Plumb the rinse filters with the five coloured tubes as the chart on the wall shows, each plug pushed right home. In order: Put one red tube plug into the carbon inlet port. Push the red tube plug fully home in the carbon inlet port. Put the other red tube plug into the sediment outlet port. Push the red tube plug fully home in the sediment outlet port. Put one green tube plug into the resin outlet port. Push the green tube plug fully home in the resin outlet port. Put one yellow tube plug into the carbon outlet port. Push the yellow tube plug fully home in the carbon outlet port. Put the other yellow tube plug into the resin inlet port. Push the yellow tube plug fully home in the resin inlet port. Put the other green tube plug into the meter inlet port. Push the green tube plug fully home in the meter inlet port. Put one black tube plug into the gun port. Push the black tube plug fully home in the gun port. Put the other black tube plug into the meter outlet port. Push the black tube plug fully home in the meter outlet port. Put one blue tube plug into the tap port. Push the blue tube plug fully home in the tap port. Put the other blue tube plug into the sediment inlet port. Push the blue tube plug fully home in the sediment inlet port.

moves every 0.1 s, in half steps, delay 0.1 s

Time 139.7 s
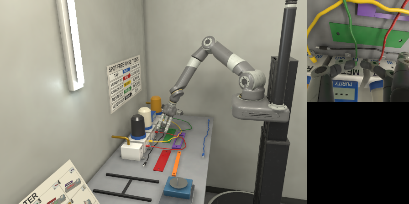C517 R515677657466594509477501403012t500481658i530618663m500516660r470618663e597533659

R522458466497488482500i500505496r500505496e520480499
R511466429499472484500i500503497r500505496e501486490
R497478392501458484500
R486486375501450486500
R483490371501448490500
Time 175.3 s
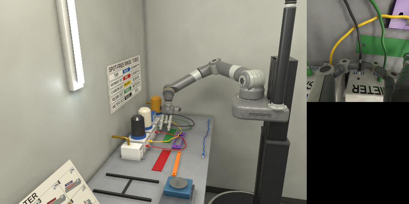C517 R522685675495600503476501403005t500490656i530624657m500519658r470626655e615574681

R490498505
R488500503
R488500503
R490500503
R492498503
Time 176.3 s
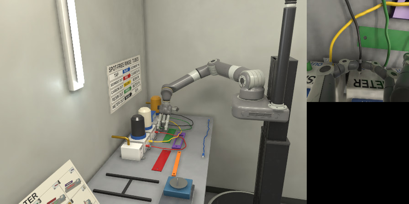C517 R517685677491600503476501403005t500490656i530624657m500519658r470626655e612575680

R488496501505500518500e533508510
R500498502497500492500e484498495
hold
hold
hold
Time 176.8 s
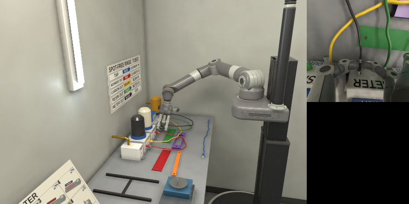C517 R517685677489599504476501403005t500490656i530624657m500518658r470626655e614574681

hold
hold
hold
hold
R498500500500500498500
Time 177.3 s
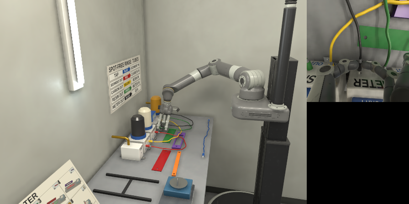C517 R517684677489599504476501403005t500490656i530624657m500519658r470626655e614574681

R502500498
R506502498
R506506498
R500506500
R494504500
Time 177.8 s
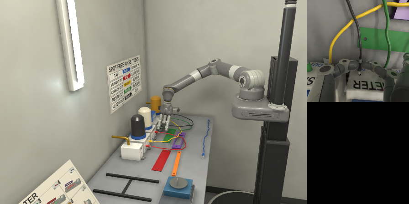C517 R518685677490599504476502403005t500490656i530624657m500519658r470626655e614574681

R490502503
R490498503500500504500
R488496503503500510500
R500500500500500498500
R500502500
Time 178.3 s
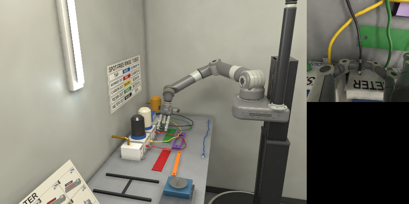C517 R517686677487599505476501403005t500490656i530624657m500519658r470626655e615575681

hold
hold
hold
hold
hold
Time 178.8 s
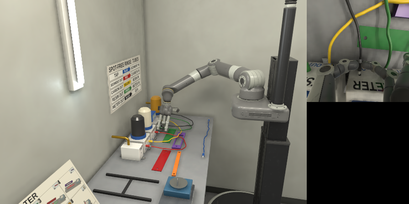C517 R517686677490599504476501403005t500490656i530624657m500519658r470626655e613575681

hold
R496500500
R494500500
R492500503
R490498503
R488498503
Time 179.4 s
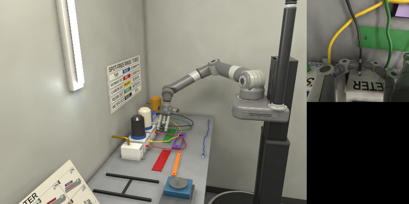C517 R517686677490599504476501403005t500490656i530624657m500519658r470626655e613575680

hold
R500500500
hold
hold
hold
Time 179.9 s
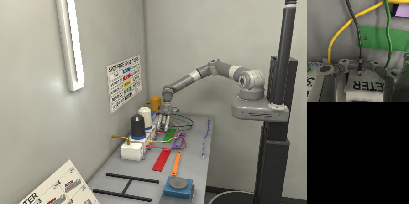C517 R517686677490599504476501403005t500490656i530624657m500519658r470626655e613574681

hold
hold
R510498497
R520498493
R518500495
R508500497
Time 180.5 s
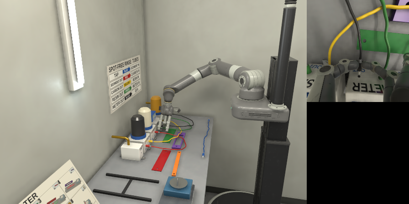C517 R519686676490599504476501403005t500490656i530624657m500519658r470626655e615573681

hold
hold
hold
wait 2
R498496500
R496494500
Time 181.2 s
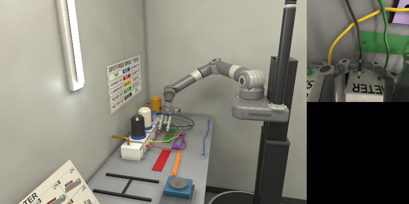C517 R520686676490599504476501403005t500490656i530624657m500519658r470626655e615573681

R494494502
R492494503
R490496503
R490500503
R490500503500500504500
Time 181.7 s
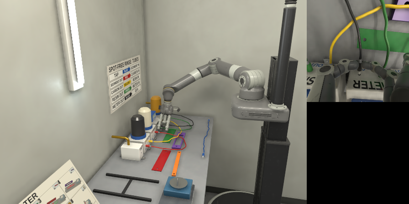C517 R518684677490599504476501403005t500490656i530624657m500519658r470626655e614573681

R492498503503500510500
R492494501505500516500
R490492501505500520500e533508510
R488494503505500516500e529510508
R500500500500500500500e498500500
